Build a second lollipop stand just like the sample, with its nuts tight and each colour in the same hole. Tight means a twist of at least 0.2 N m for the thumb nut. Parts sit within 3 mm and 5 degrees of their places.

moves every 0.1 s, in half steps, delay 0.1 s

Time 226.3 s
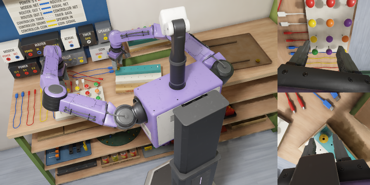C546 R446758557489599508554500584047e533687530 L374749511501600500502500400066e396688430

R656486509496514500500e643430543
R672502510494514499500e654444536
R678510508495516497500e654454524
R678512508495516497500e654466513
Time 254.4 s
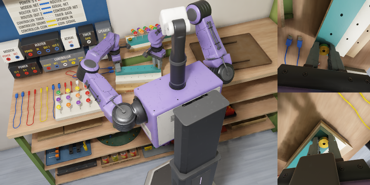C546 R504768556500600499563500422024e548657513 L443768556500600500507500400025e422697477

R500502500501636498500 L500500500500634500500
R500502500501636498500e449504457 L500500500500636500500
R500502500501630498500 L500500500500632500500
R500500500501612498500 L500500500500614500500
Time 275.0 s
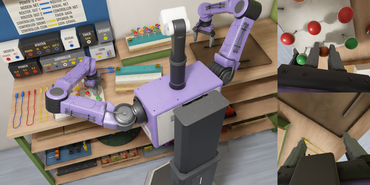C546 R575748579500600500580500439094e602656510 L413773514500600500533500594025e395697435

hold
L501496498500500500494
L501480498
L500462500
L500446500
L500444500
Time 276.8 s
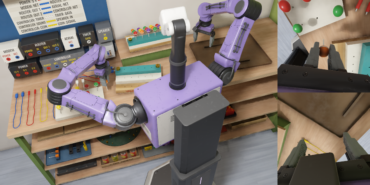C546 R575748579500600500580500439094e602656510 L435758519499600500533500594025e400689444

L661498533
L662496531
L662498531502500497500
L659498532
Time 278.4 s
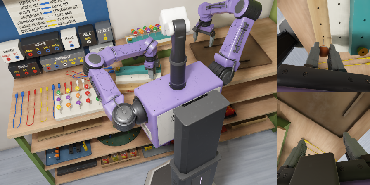C546 R575748579500600500580500439094e602656510 L495763531501600500533499594025e430691479

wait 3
L498504499
L497510498
L497514498
L497514498
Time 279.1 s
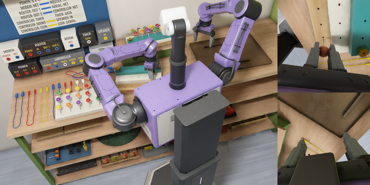C546 R575748579500600500580500439094e602656510 L495765531501600500533499594025e429691480

L498514499
L498516499
L500516500
L500516500
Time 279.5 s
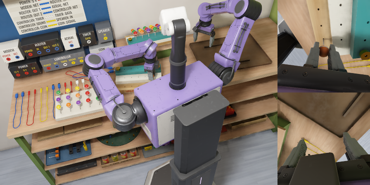C546 R575748579500600500580500439094e602656510 L494767531501600500533499594025e429693480

L500516500
L500514500
L500514500
L500514500501502498500
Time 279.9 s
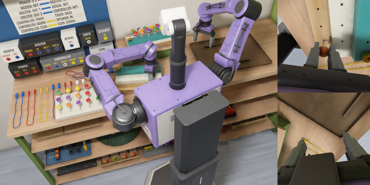C546 R575748579500600500580500439094e602656510 L495770531501600500533499594025e429694480

L500514500
L500514500
L500514500
L500514500
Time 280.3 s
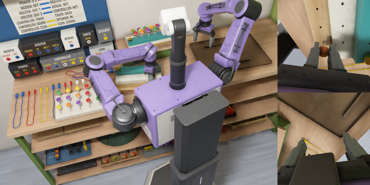C546 R575748579500600500580500439094e602656510 L495772531502600501534499594025e429695481

L501510498
hold
L498504499
hold
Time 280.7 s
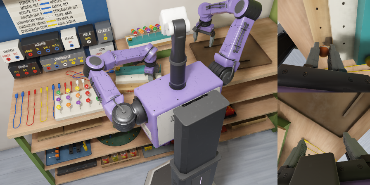C546 R575748579500600500580500439094e602656510 L495773531502600501534498594025e429696481

hold
L500500500
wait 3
L500500500500500500515
L500500500500500500514
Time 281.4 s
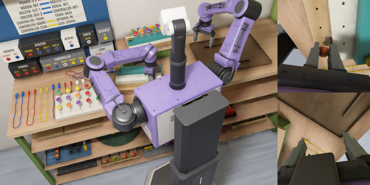C546 R575749579500600500580500439094e602656510 L495773531502600501534499594027e429696481

hold
hold
L500494500
L498472499
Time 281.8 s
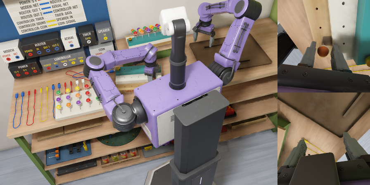C546 R575748579500600500580500439094e602656510 L495773531501600501534499594039e429696481

L489450495
L459442487
L424452474
L386470460
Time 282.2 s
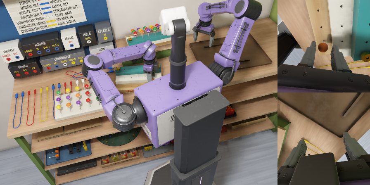C546 R575749579500600500580500439094e603656510 L491766530501600501534499594039e424691476

L362486450499500502500
L348496446
L346500445
L344504444
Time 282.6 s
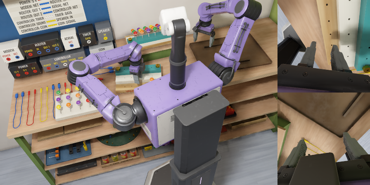C546 R575748579500600500580500439094e603656510 L465763521501600501534498594039e408690460

L344504444
L345506442
L346504445
L344504444
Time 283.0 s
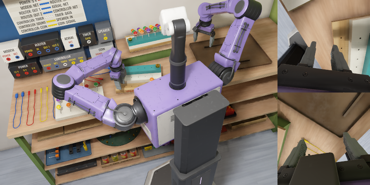C546 R575748579500600500580500439094e603656510 L443763513501600501534498594039e398692440

L341502445
L340500444498500503500
L341500445
L343502446
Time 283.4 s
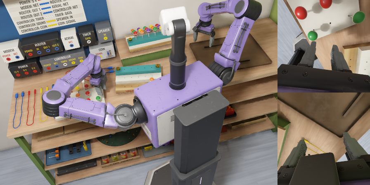C546 R575748579500600500580500439094e603656510 L417764504501600501534499594039e393695422

L353502449
L375504456
L406504466
L443502479
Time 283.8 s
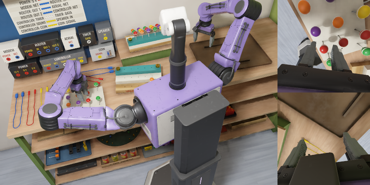C546 R575748579500600500580500439094e603656510 L394764497501600501534499594039e393699412

hold
hold
L496500500
hold
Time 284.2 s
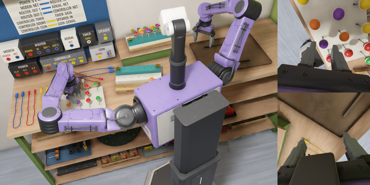C546 R575748579500600500580500439094e602656510 L389764495500600500534500594039e393700411

hold
hold
L501504498
L502520497
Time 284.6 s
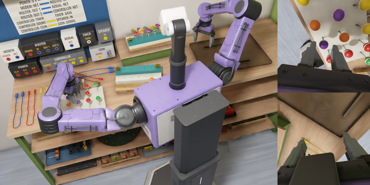C546 R575748579500600500580500439094e602656510 L389764495500600500534500594039e393700411

L503540495
L503552495
L501552498
L501536498
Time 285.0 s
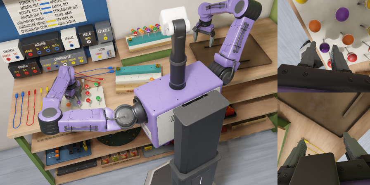C546 R575748579500600500580500439094e602656510 L389771494500600500534500594039e393701411

L500518500
hold
hold
hold
L500500500500500500482
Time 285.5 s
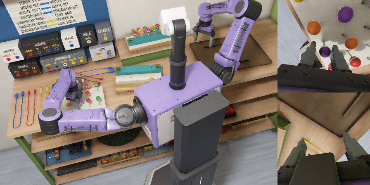C546 R575748579500600500580500439094e602656510 L389774494500600500534500594039e392702411

hold
hold
hold
L500490500
L500472500500500500494
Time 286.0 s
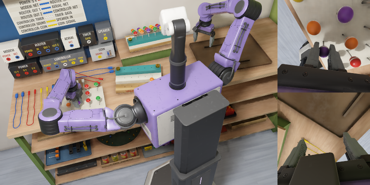C546 R575748579500600500580500439094e602656510 L389774494500600500534500594025e392702411

L500454500
L501444498
L501450498
L500468500
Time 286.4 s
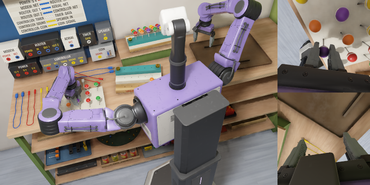C546 R575748579500600500580500439094e602656510 L389766494500600501534500594024e393700410

hold
hold
hold
hold
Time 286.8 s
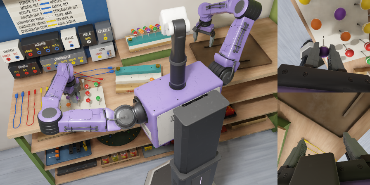C546 R575748579500600500580500439094e602656510 L389764494500600500534500594024e393700410

L504470500
L514442504
L548422518
L589422531
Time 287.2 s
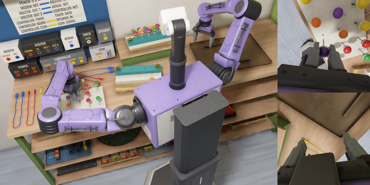C546 R575748579500600500580500439094e602656510 L391756495500600501534499594024e393698410

L623444545
L643470553
L652490558
L655496560
